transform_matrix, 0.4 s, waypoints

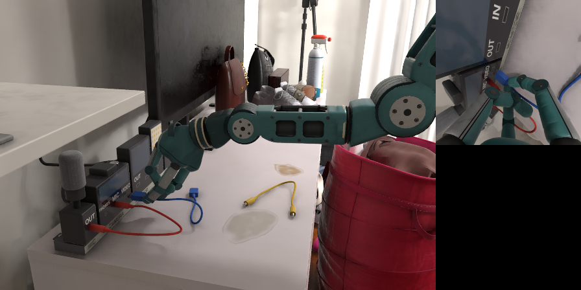R 609 -262 51, 58 -9 -81, -60 62 -50, 16, tips 0 29 106, 7 4 148, -10 6 150. Base. Camera 688 457 405, -28 -90 -33, -96 30 0
matrix: -0.548 -0.600 0.583 0.609 -0.778 0.621 -0.092 -0.262 -0.307 -0.504 -0.808 0.051; gripper: 0.016; thumb: 0.000 0.029 0.106; index: 0.007 0.004 0.148; middle: -0.010 0.006 0.150
base: 0.000 0.000 0.000

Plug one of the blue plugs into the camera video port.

matrix: -0.548 -0.600 0.583 0.612 -0.778 0.621 -0.092 -0.264 -0.307 -0.504 -0.807 0.050; gripper: 0.001; thumb: 0.000 0.029 0.105; index: -0.004 -0.002 0.141; middle: 0.003 -0.001 0.142
